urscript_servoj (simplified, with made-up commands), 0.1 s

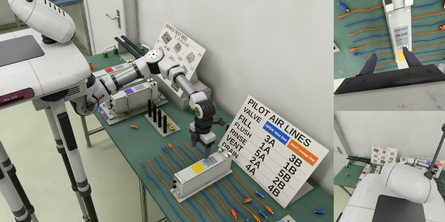R joints 2 108 94 96 72 85 -96, 575 -407 162, 0 1 -100, 0 -100 -1, 72. Torso joints 670. Base. Camera -15 -1045 1082, 42 64 -64, 84 -55 1
servoj([0.0376, 1.8905, 1.6465, 1.6696, 1.2545, 1.4758, -1.6825])
rq_move(88)
set_torso([0.670])
set_base([0.000, 0.000, 0.0000])

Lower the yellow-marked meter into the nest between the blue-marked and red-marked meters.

servoj([0.1385, 1.8725, 1.6743, 1.5613, 1.2731, 1.4758, -1.6735])
set_base([0.000, 0.000, 0.0001])
